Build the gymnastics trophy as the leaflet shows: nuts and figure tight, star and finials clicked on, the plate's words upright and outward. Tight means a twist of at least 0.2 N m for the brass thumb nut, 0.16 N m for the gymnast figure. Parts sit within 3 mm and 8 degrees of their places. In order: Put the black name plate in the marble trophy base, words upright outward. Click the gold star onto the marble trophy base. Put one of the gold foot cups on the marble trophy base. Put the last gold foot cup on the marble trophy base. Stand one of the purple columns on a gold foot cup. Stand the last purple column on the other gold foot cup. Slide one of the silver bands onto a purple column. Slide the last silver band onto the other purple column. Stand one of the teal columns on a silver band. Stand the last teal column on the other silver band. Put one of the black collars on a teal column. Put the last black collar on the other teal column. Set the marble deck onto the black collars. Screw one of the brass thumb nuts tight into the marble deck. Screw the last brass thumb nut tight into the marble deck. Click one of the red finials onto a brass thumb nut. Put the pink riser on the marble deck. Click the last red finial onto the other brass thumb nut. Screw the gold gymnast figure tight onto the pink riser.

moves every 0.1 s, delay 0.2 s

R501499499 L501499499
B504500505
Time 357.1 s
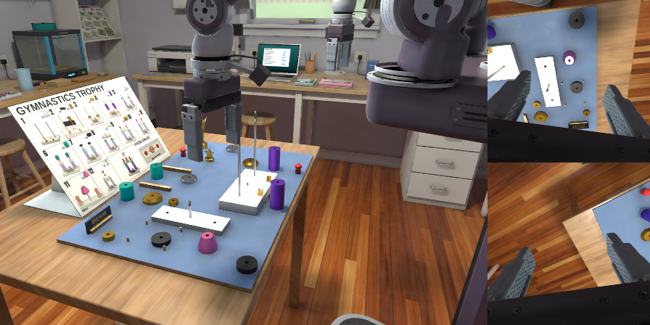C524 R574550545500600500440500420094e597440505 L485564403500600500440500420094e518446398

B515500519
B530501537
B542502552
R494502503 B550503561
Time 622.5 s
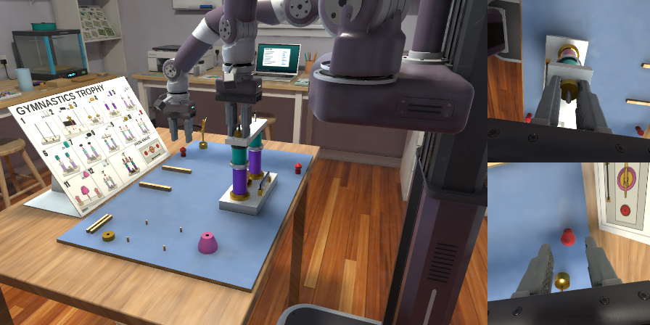C524 R447606531500600500406500534042e499507513 L495574449500600499411500546023e509449435

L501500502501554500500
L501500501500554500500
L501500501500553500500
L501500501500553500500
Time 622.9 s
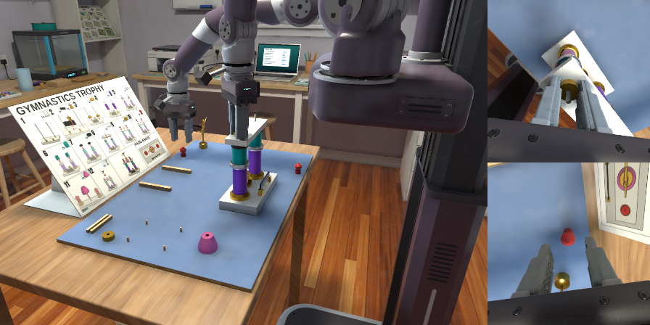C524 R447606531500600500406500534042e499507513 L495574450500600500470500596023e509449435

L502500501500549500500
L502500501500539500500
L502500500501526500500
L501500500501513500500
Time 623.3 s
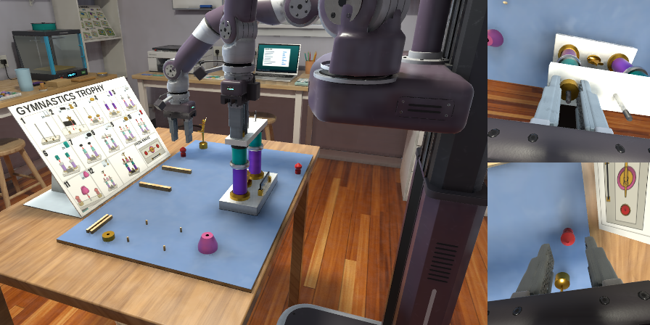C524 R447606531500600500406500534042e499507513 L495574450500600499535501594023e509449435

hold
hold
L501500500500501500514
L501500500500501500512
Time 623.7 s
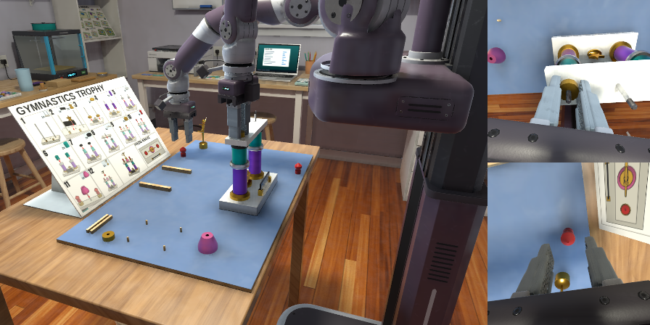C524 R447606531500600500406500534042e499507513 L495574450500600500555500584023e509449435

hold
hold
L501499499500499500500
L501499499500490500500
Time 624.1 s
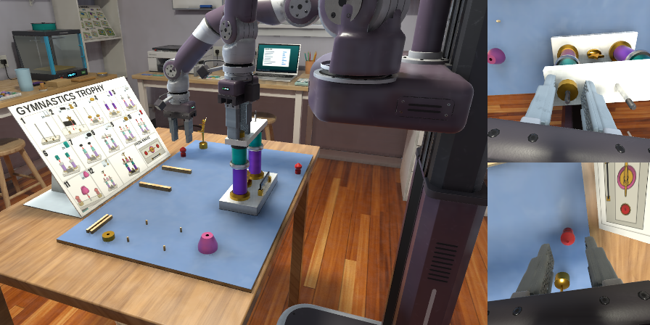C524 R447607531500600500406500534042e499507513 L495574450500600500556500583035e509449435

L501499499500479500500
L501500499500465500500
L501500500500453500500
L501499500500447500500
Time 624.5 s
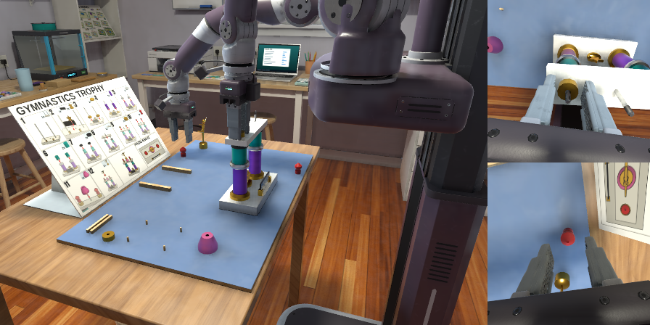C524 R447606531500600500406500534042e499507513 L495574450500600500537500593035e509449435

L500499499500447500500
L500499499500447500500
L501500499500446500500
L501500499500446500500
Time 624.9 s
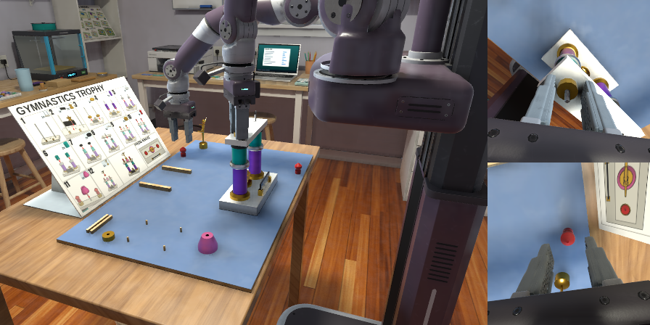C524 R447607531500600500406500534042e499507513 L495574450500600500463500593035e509449435

L501500499500447500500
L501500499500447500500
L501500499500446500500
L501500500500446500500
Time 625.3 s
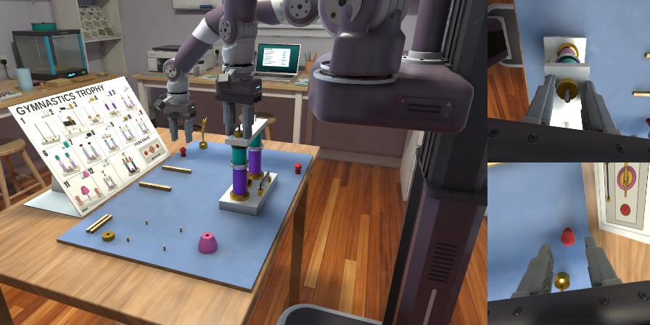C524 R447606531500600500406500534042e499507513 L495574450500600500412500548035e509449435

L501500500500446500500
L501499500500446500500
L501499500500446500500
L501499500500447500500
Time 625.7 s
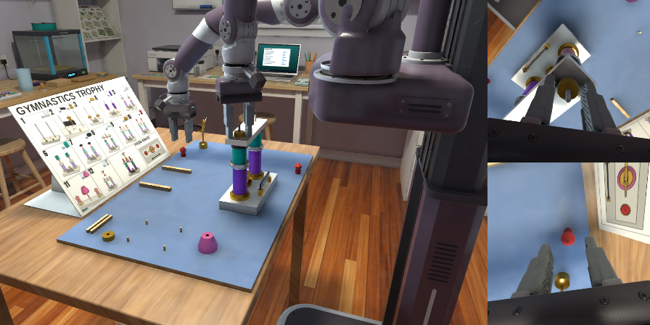C524 R447606531500600500406500534042e499507513 L495574450500600500407500463035e509449435

L500499499501447500500
L500499499501446500500
L501500499500446500500
L501500499500447500500
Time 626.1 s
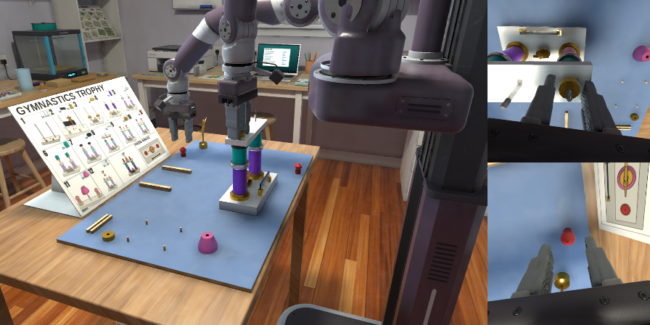C524 R447606531500600500406500534042e499507513 L495574450500600500460500408035e509449435

L501499500500447500500
L501500499500446500500
L501499499500446500500
L501499499500446500500
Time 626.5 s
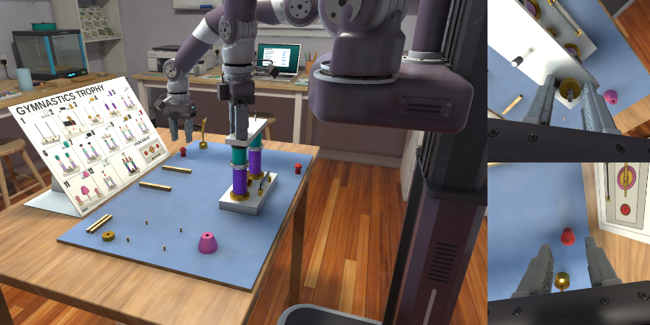C524 R447606531500600500406500534042e499507513 L495574450500600500537500407035e509449435

L501499499500446500500
L501499500500447500500
L501499500500448501500
L501500500500456501500
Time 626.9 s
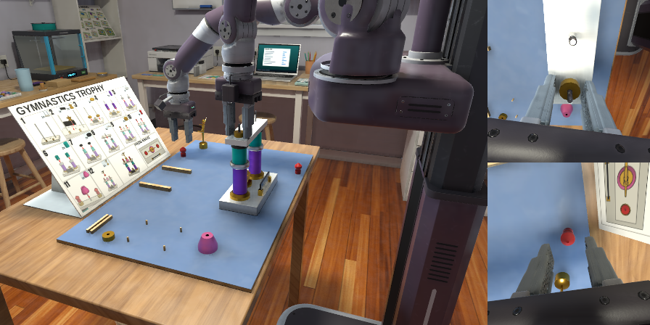C524 R447606531500600500406500534042e499507513 L495574450500600500588500452035e509449435

L501500499500468500500
L500499499501482500500
L500499499
L501499499500499500500
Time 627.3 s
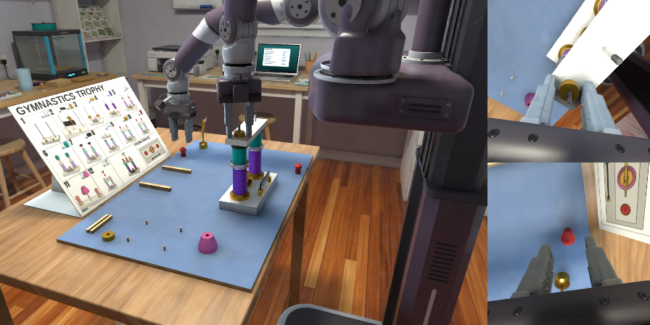C524 R447606531500600500406500534042e499507513 L495574450500600500599500514035e509449435

hold
hold
hold
L501500499500500500465
hold
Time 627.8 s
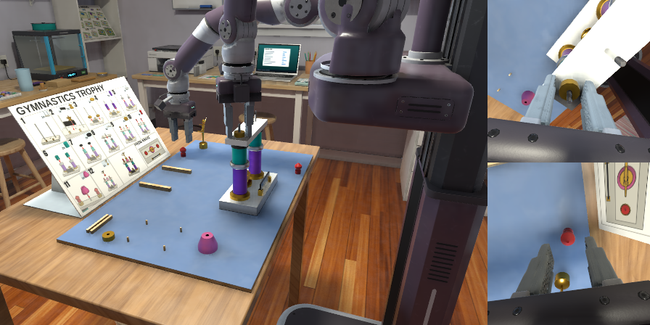C524 R447606531500600500406500534042e499507513 L495574450500600500598500519035e509449435

hold
hold
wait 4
L500499500500502501500
L500499500500504501500
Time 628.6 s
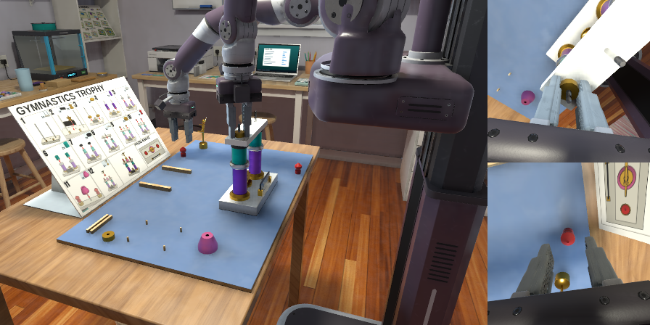C524 R447606531500600500406500534042e499507513 L495574450500600500598500520023e509449435

L500499500500506500500
L500499500500506500500
hold
hold
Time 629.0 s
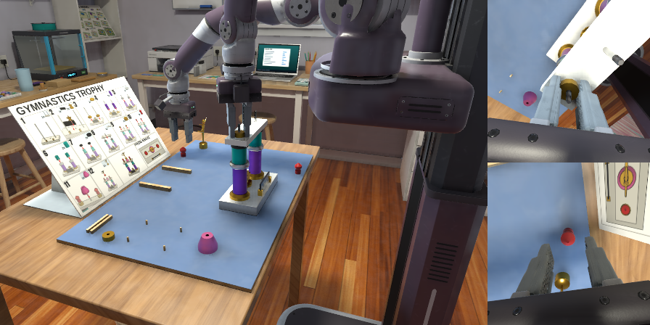C524 R447606531500600500406500534042e499507513 L495574450500600500599500516023e509449435

L500499499501502500517
hold
L501500499
hold
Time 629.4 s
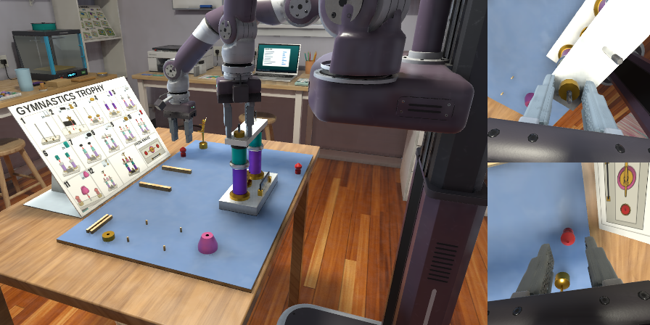C524 R447606531500600500406500534042e499507513 L495574450500600500599500514037e509449435

hold
L502499499
L501498499
L501494499
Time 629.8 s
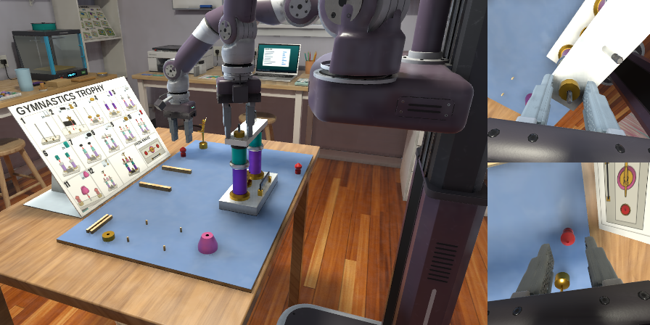C524 R447606531500600500406500534042e499507513 L495574450500600500599500513040e509449435

L500489499
L498482497
L494477495
L487478491
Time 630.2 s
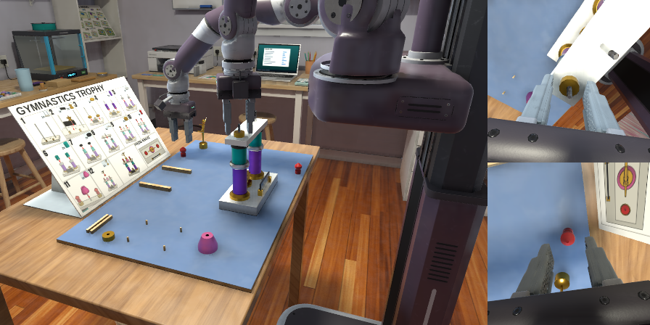C524 R447607531500600500406500534042e499507513 L495571450500600500599500513040e510448433

L478484486
L467494482
L460503478
L457507476499500501500
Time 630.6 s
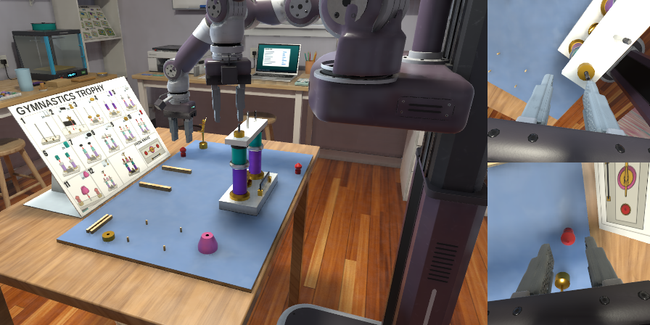C524 R447606531500600500406500534042e499507513 L488563445500600501599500512040e511442426

L457508475
L458510475
L459512476
L460517478
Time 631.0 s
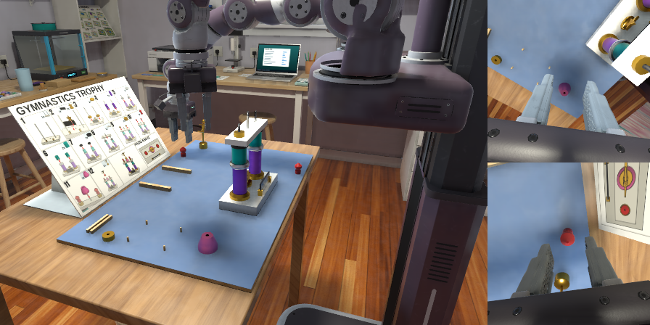C524 R447607531500600500406500534042e499507513 L470566436501600501599499512040e500446421

L461523480
L464529482
L466532483
L466533483
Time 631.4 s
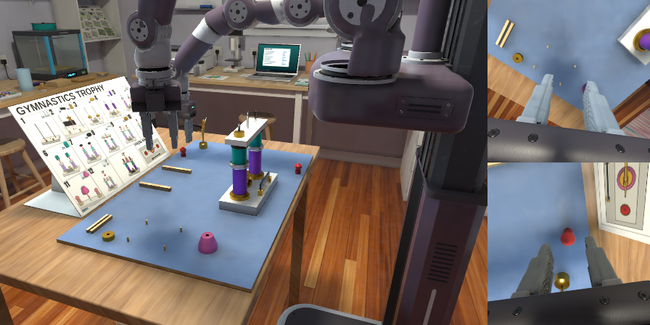C524 R447606531500600500406500534042e499507513 L453574427501600500599499512040e488455416

L466533483
L466533484
L467533485
L470533486
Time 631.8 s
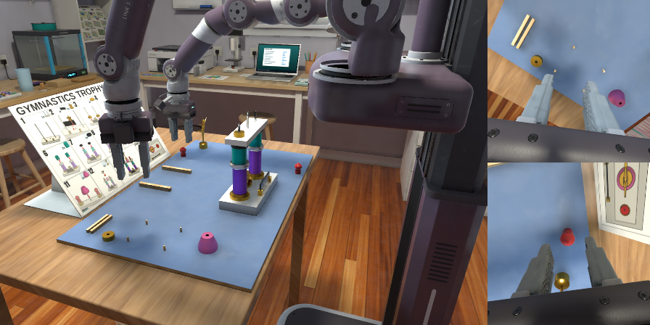C524 R447606531500600500406500534042e499507513 L438588420501600500599499512040e476469413

L474530487
L481526490
L489521493
L495516497
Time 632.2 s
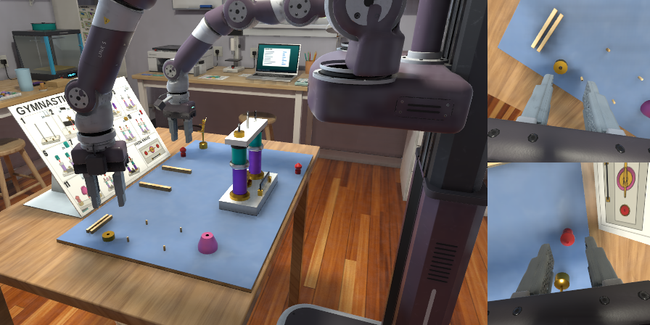C524 R447606531500600500406500534042e499506513 L426601415501600500599499512040e469486409

L499514499
L500513500
L501513500
L500512500
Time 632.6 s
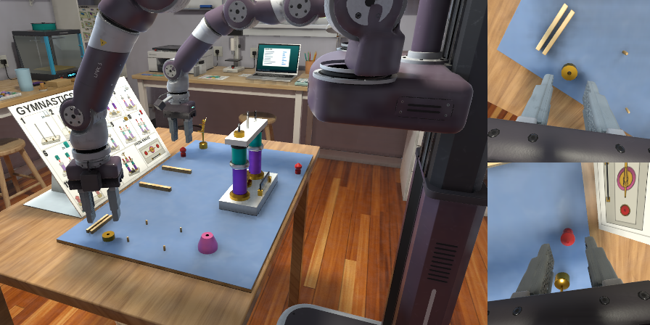C524 R447606531500600500406500534042e499506513 L424608413500600500599500512040e467495408

L500512500
L501510500
L501507500
L501504501
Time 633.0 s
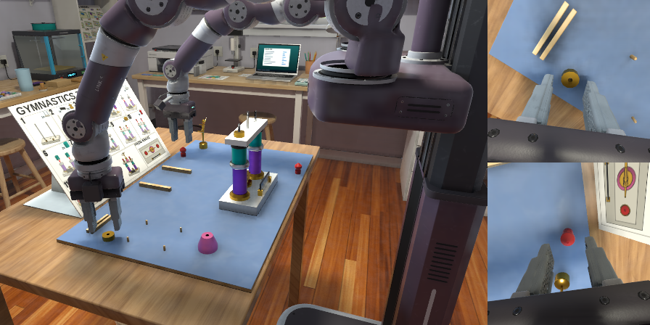C524 R447606531500600500406500534042e499507513 L423614413500600500599500512040e466500408

L502502501
L502500500
hold
hold
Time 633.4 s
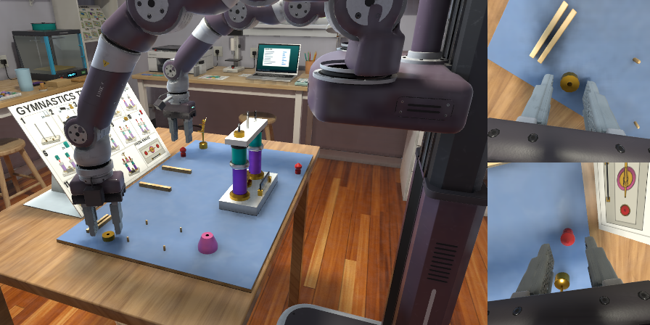C524 R447606531500600500406500534042e499507513 L424616414500600500599500512040e466503408

L501499500
hold
hold
hold
L501499501
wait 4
L502500500
L502501500
L502503500
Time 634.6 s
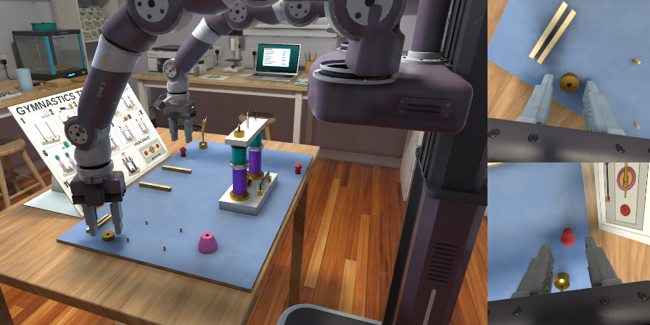C524 R447606531500600500406500534042e499507513 L424616414500600500599500512040e466503408

L501504500
L502504500
L502504500
L502504500
